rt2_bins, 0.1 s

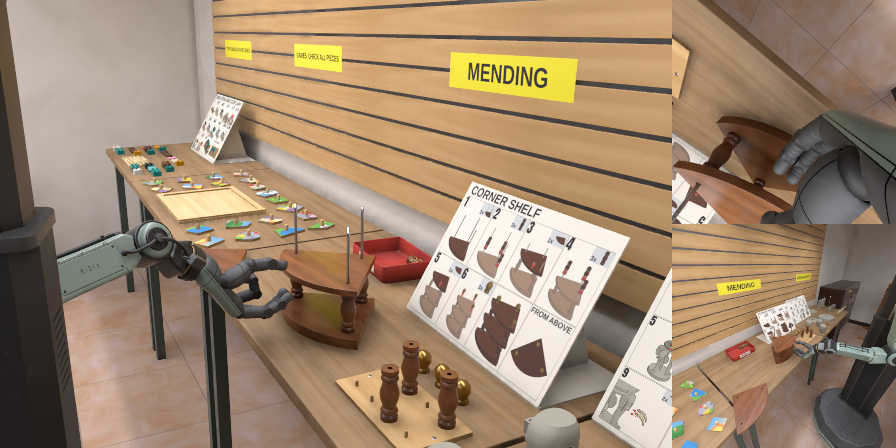R 303 -431 114, 28 -96 7, 6 -6 -100, 42, tips 19 25 148, 31 87 150, 9 86 150, -13 48 79. Base. Camera -854 -305 576, 94 -19 -29, -20 -98 0

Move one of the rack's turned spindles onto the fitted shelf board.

0 128 128 128 128 128 128 161 128 128 128 128 128 128 128 128 128 128 128 128 128 128 128
